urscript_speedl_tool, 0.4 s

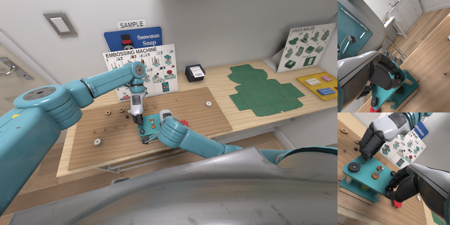R -16 487 236, -1 100 5, -10 -5 99, 22, tips 16 27 125, 23 65 125, 6 64 124. L -141 486 274, 0 100 -4, -11 4 99, 22, tips 14 -28 124, 24 -64 125, 7 -65 124. Base. Camera 623, 0 85 53, 100 0 0

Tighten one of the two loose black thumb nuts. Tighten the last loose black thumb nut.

speedl(in_tool([0.001, -0.001, -0.009, 0.01, 0.10, -2.08]), a=5) # right
rq_move(176) # right
set_thumb([-0.002, -0.015, 0.001]) # right
set_index([0.000, 0.008, 0.000]) # right
set_middle([0.000, 0.010, 0.000]) # right
speedl(in_tool([0.000, 0.000, -0.009, 0.00, -0.10, -2.06]), a=5) # left
rq_move(180) # left
set_thumb([0.001, 0.012, -0.001]) # left
set_index([0.000, -0.005, 0.000]) # left
set_middle([0.000, -0.007, 0.000]) # left
set_base([0.000, 0.000, 0.000])
